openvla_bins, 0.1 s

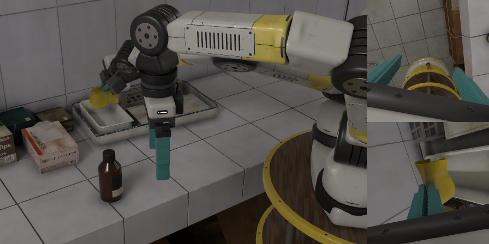R -245 -113 1652, -38 24 89, 30 95 -13, 5. L -48 69 1021, -1 87 49, -17 -48 86, 100. Camera 841, 2 -88 -48

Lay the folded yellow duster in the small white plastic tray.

124 130 135 128 131 129 8 128 128 128 128 128 128 232
